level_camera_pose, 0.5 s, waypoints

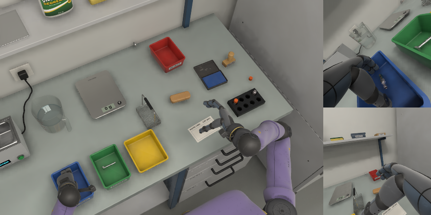R 193 1085 569, -73 63 26, 24 -11 96, 83, tips 17 -11 104, 26 92 107, 7 92 107. L -297 1348 400, 0 100 -1, 49 -1 -87, 74, tips 17 5 105, 26 -85 106, 7 -85 106. Camera 1393, 3 87 49, 100 -4 0
R548771392427563526524489596083t500500500i500500500m500500500 L426837350500600499549499413074t500500500i500500500m500500500

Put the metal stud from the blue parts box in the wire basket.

L426837350500600499549499413081t500504499i500496500m500496500
